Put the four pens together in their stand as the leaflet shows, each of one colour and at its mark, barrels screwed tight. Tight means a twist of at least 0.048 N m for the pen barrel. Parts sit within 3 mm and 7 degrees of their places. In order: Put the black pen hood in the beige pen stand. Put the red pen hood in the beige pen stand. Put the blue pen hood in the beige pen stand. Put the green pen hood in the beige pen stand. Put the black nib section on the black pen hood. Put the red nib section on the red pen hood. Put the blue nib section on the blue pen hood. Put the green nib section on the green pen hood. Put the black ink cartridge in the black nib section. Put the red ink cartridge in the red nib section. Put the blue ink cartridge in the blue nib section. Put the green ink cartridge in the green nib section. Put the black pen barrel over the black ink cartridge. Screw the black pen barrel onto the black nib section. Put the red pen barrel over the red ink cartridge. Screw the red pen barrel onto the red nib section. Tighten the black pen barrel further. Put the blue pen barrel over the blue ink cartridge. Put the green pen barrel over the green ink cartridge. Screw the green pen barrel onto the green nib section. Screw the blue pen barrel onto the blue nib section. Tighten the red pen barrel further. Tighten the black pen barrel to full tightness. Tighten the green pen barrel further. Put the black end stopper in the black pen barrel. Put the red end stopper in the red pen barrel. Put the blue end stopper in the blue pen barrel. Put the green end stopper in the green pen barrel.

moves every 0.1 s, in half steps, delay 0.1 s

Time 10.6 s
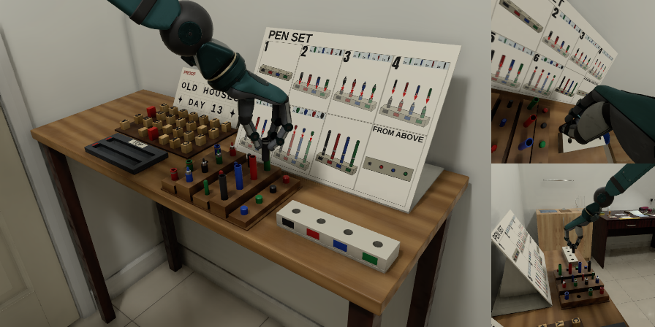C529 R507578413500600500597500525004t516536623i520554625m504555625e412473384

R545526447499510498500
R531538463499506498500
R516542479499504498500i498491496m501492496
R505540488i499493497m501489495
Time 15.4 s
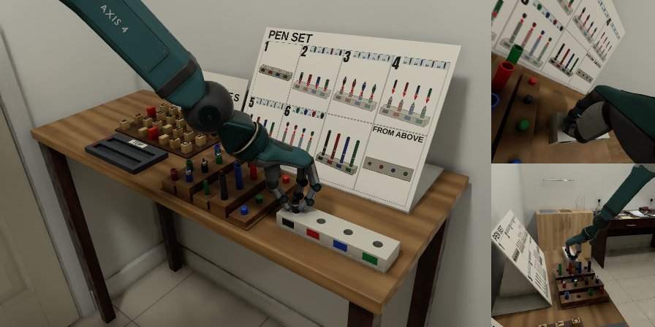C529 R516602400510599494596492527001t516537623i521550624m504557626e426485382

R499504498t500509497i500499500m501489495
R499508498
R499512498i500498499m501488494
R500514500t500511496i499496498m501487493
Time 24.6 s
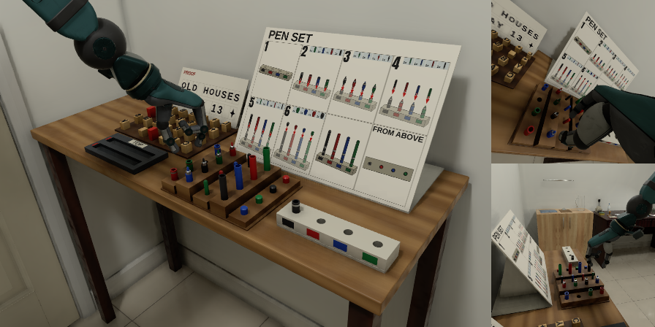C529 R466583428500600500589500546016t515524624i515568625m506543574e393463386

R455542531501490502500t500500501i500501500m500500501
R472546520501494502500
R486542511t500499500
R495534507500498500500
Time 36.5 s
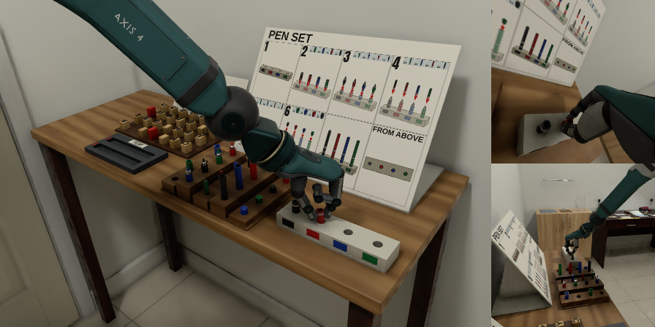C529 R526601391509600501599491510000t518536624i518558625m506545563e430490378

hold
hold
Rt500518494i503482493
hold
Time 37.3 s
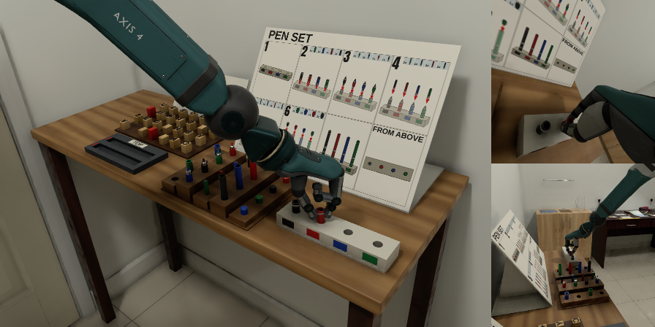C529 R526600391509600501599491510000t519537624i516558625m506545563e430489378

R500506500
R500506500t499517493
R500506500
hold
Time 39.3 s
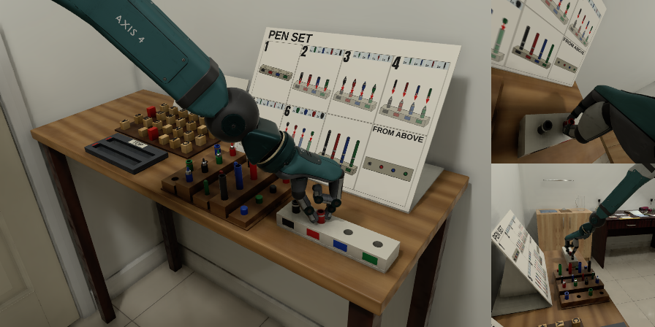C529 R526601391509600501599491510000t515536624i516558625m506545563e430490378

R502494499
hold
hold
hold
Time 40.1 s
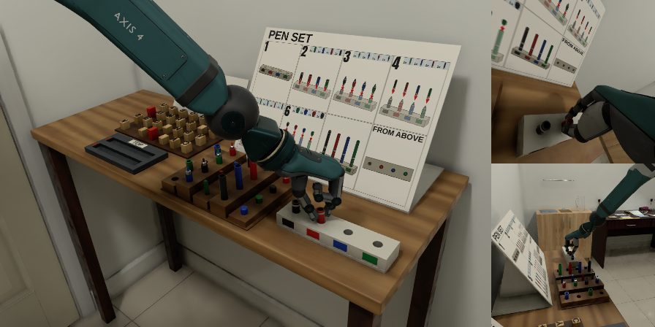C529 R526600391509600501599491510000t516536624i520558626m506545563e430489378

R500496500t505524490i501474487
R500492500t505526489i501473486
R500486500t506526488
R500482500i505474487
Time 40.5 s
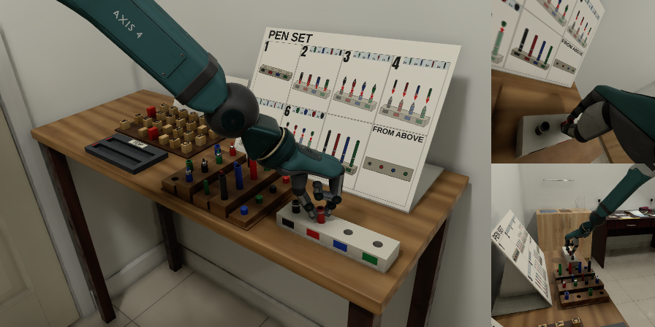C529 R526599391509600501599491510000t519536624i516557625m506545563e429489378

R500480500
R500482500t500526489
R500486500
R500490500t497525489
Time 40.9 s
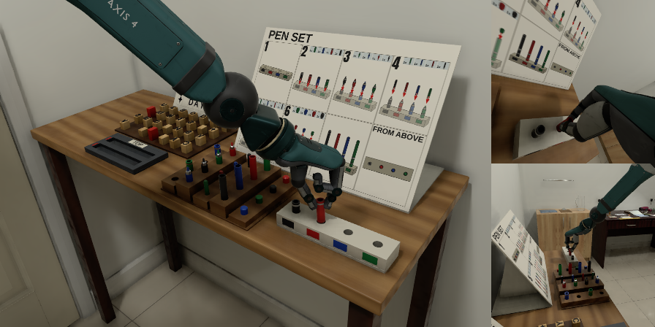C529 R526596391509600501599491510000t522537624i516557625m506545563e428487377

R498494501
hold
hold
hold
hold
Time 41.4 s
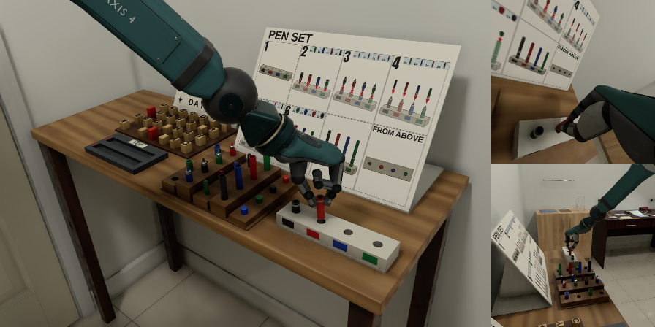C529 R526595391509600501599491510000t520537624i516557625m506545563e427486377

R499500498
R498502496t497525489
R498504496
R499508498
R500510500
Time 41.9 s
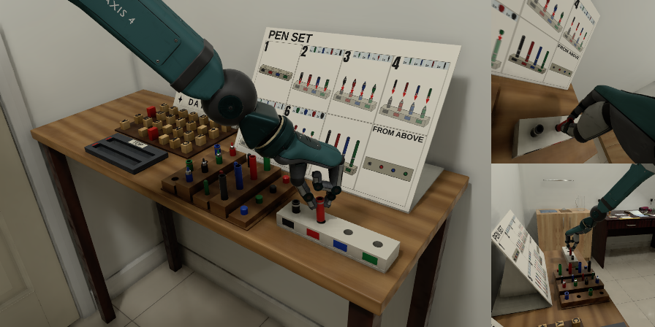C529 R526595390509600501599491510000t517536624i516558625m506545563e427486377

R500510500
R500510500
R501514502
R501518502
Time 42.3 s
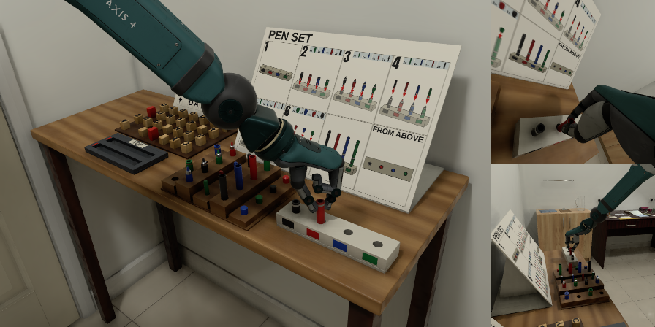C529 R526596390510600501599490510000t516537624i516558625m506545563e428487377

R500520500
R497522499
R499518498
R498516501
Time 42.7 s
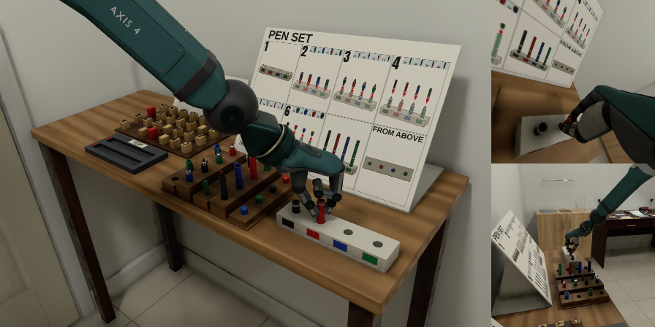C529 R526599391509600501599491510000t514538623i516557625m506545563e429488377

R498518501
R498522501
R497522499
R499514498
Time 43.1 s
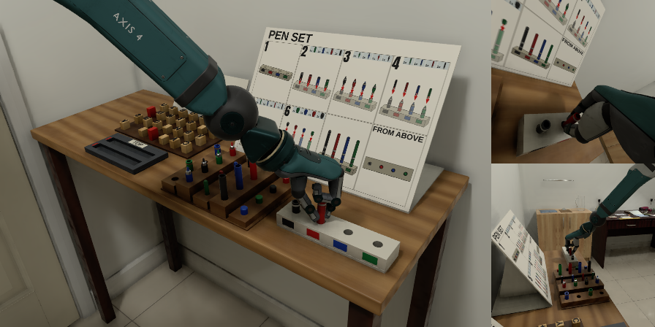C529 R526601391509600501599491510000t512539623i516556625m506545563e430489378

R500514500
R500518500t508521491
R498520501
R497522499
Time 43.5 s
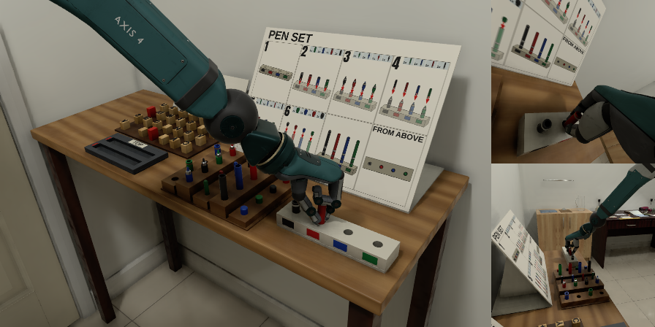C529 R526602390510600501599490510000t511540622i517555624m506545563e430490378

R498524501
R498526501t509522491
Rt507522490
hold
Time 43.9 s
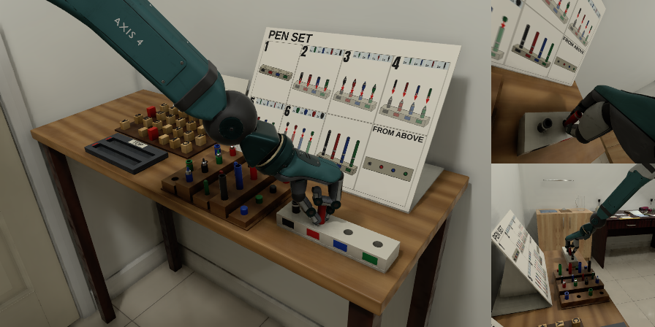C529 R526602390510599501599490510000t511540622i517555624m506545563e431491378

R502504499
hold
R500504500500500500500
hold
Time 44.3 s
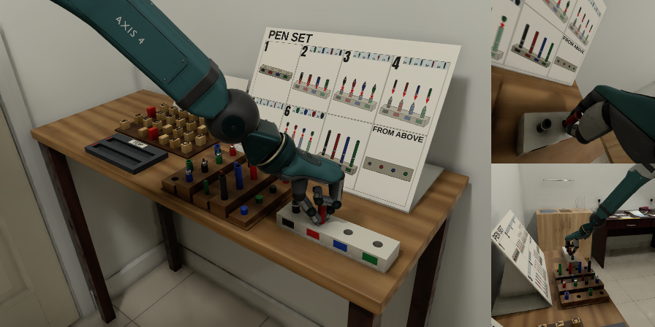C529 R526602390509600500599491510000t510540622i517555624m506545563e430490377

hold
hold
Rt508520492i504479491
R500502500t507517494i502483493
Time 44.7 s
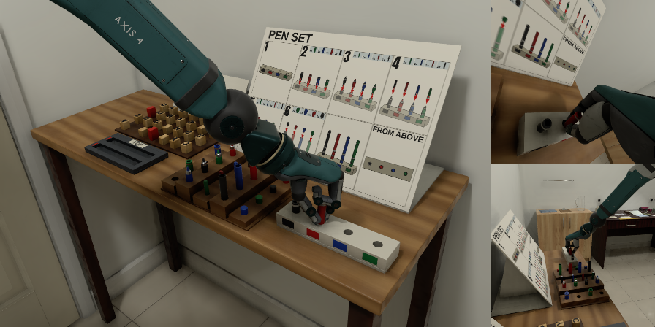C529 R526602390510600501599490510000t510540622i517555624m506545563e430490377

R500500500t507514495i503485494
R499500498t507512496i503487495
R497500499t506511496i502489495
R498500501503502496500t505510497i501489496
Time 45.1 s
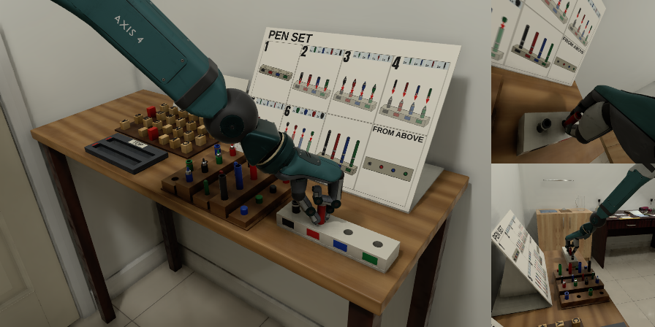C529 R526601390509600501599491510000t511539623i518555625m506545563e430490377

R499500503504504494500i501490496
R501500502505504491500t505509497i501491496
R501502502506506490500
R501502502506506490500i501491497
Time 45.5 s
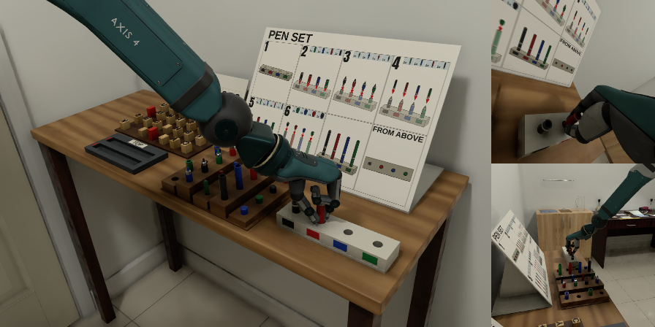C529 R526601391514599503599486507000t512538623i517555624m506545563e430489377

R500502500505504491500t503510497i501492497
R502500499504502494500
Rt502509497
hold
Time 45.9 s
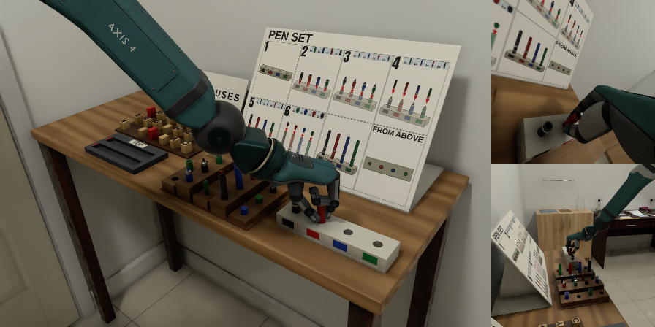C529 R526601391519598506598480504000t513538623i516556624m506545563e430490377

R500500500500500500500t501509497
hold
hold
R500502500
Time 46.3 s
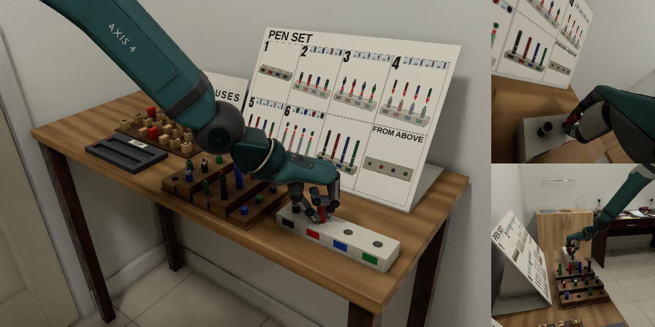C529 R526601391519598506598480504000t512538623i516556624m506545563e430490377

R500504500t501507498i501493498
Rt500502499i500498499
Rt500499500i500501500
Rt500496500i500503500
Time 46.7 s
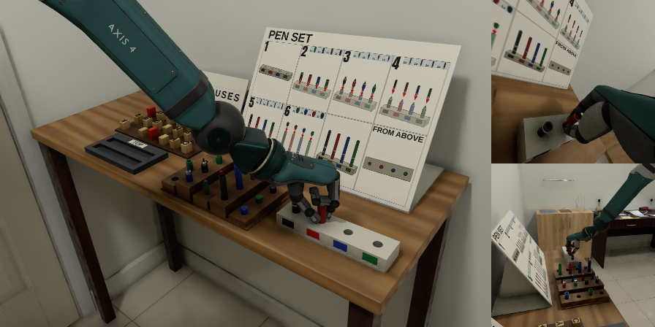C529 R526601391520598506598480504000t512538623i516557625m506545563e430490377

Rt500495500i500503500
hold
hold
Rt500495502
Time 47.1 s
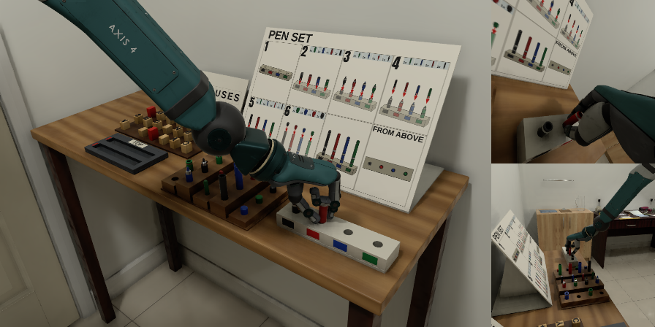C529 R526602391520598506598480504000t512537622i516560625m506545563e430490377

hold
Rt500494502
Rt500493502
hold
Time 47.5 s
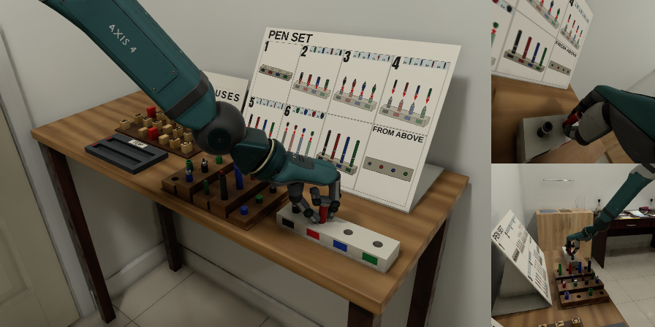C529 R526602391520598506598480504001t512537622i516560625m506545563e430490377

Rt500492502
Rt500491502
hold
Rt500490502
hold
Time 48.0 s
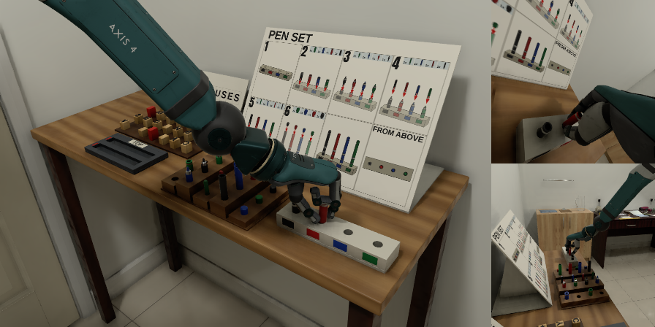C529 R526601391520598506598480504002t512536623i516560625m506545563e430490377

Rt500490502
Rt499491502
hold
hold
